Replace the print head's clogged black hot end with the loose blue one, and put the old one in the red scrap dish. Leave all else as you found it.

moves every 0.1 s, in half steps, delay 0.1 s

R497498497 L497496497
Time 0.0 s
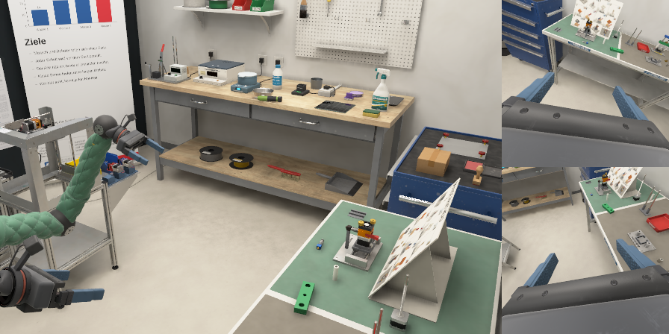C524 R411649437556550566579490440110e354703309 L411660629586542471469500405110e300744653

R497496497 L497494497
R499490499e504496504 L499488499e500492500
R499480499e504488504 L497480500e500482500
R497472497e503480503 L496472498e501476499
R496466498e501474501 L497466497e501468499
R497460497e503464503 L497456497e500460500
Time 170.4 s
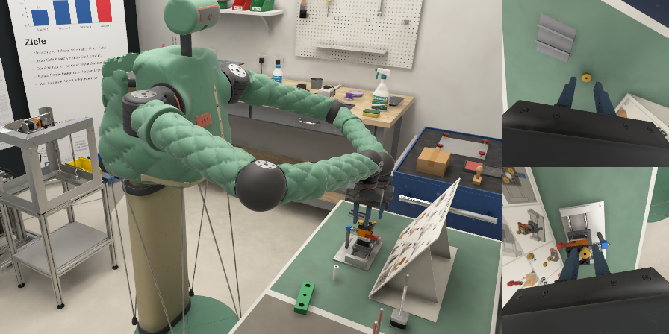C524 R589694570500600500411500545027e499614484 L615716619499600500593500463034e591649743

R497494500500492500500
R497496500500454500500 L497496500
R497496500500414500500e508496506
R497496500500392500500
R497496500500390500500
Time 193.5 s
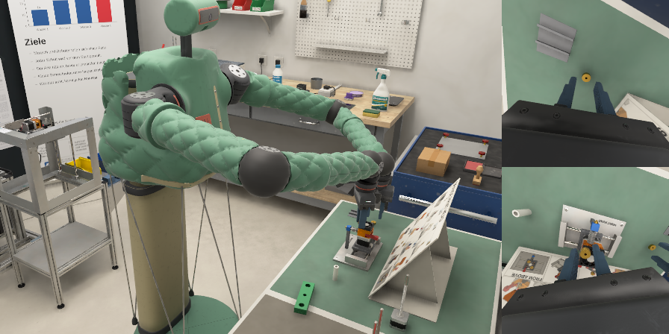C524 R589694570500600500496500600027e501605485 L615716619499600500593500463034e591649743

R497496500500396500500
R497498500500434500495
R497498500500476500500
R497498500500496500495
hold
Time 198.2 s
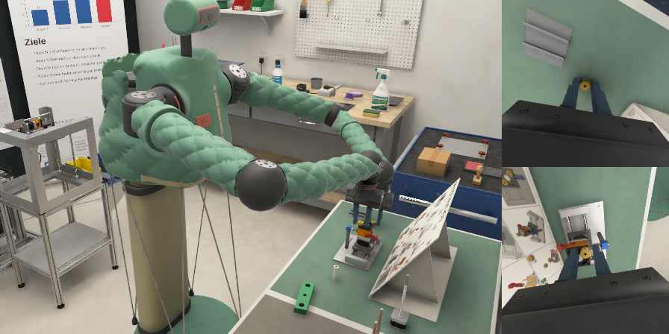C524 R589694570500600500411500545026e499613484 L615723619500600500593500463024e590652742

L497496500
L497496500500500500495
hold
hold
R497496500500492500500 L497494500500500500495
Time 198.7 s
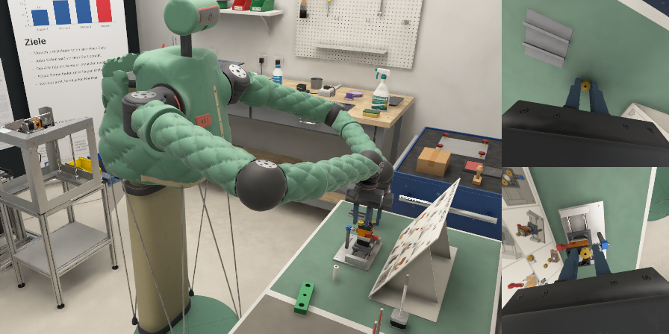C524 R589694570500600500411500545026e499614484 L615723619500600500593500463017e590652742

R497496500500454500500 L497476500
R497498500500414500500 L497458500
R496498498500394500500e509494508 L497450500500500500504
R496496498500392500500 L499454499
R497496500501388499500 L499470499
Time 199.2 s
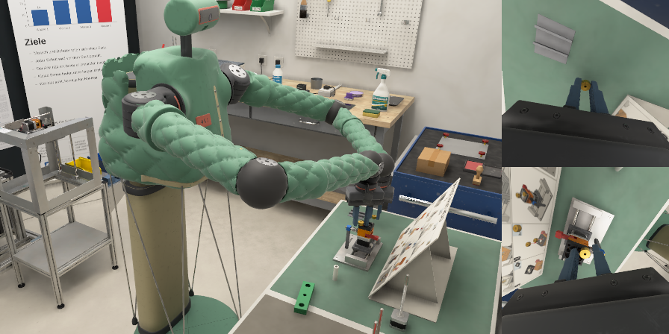C524 R589694570499600500401499483026e499612484 L615716619500600500593500463017e591650743

R497498500501390499500 L496490498
R497498500500386500500e511498509
R497498500500388500500 L497496500
R497496500501388499500
R497496500501390499500e509498508
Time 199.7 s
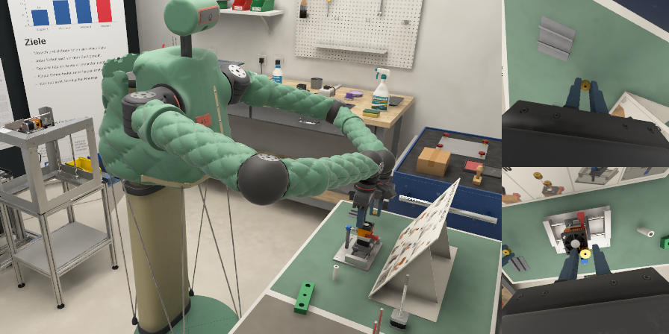C524 R589694570499600500464500407026e500610484 L615713619500600500593500463017e591649743

R497496500500388500500 Le505502488
R497496500500386500500
R499494499501390499500
R494502500501390499500
R497496500501390499500
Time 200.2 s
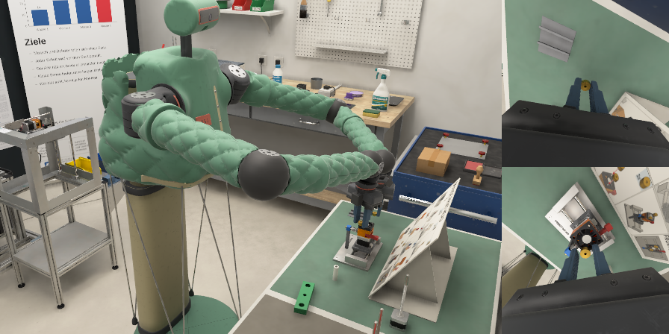C524 R589694570499600500563500422026e500607485 L615713619500600500593500463017e592648743

R497496500500388500500
R497498500500386500500
R497498500500388500500e511500509
R497496500501390499500
R497496500501388499500
